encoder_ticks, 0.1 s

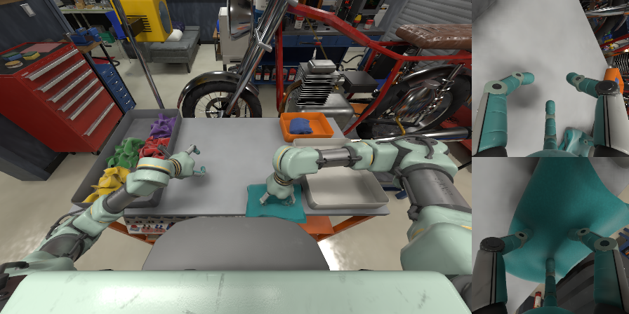R joints 72 39 -98 129 98 -101 -57, 350 -147 910, 0 0 -100, -100 -1 0, 63, tips 0 -39 147, 34 20 146, -34 20 147. L joints 25 39 -40 136 54 -103 -107, 475 163 973, 67 -21 -71, 68 -21 70, 59, tips 0 38 146, 33 -19 146, -32 -19 146. Torso joints 459. Base. Head 0 52. Camera 101 0 1488, 61 0 -79, 0 -100 0
2873,2491,930,3511,3167,901,1396,63,0,-39,147,34,20,146,-34,20,147,2330,2492,1596,3596,2665,873,830,59,0,38,146,33,-19,146,-32,-19,146,459,0,0,2048,2048,2639

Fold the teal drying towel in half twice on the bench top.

2871,2490,922,3531,3160,897,1420,64,0,-39,147,35,20,147,-34,21,147,2330,2492,1596,3596,2665,873,830,59,0,38,146,33,-19,146,-32,-19,146,459,0,0,2048,2047,2639
